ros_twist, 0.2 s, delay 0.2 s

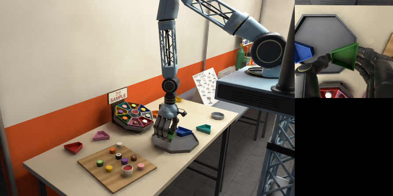R 462 117 85, 0 3 -100, 2 100 3, 70, tips 0 -48 176, 30 45 178, 0 45 178, -30 45 178. Camera -190 1100 717, 59 -73 -34, -77 -64 1

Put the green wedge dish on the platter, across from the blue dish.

twist: {linear: {x: 0.005, y: 0.004, z: -0.054}, angular: {x: 0.00, y: 0.00, z: 0.00}}
gripper: {position: 0.055}
thumb: {thumb_x: 0.000, thumb_y: 0.000, thumb_z: 0.000}
index: {index_x: 0.000, index_y: 0.000, index_z: 0.000}
middle: {middle_x: 0.000, middle_y: 0.000, middle_z: 0.000}
ring: {ring_x: 0.000, ring_y: 0.000, ring_z: 0.000}
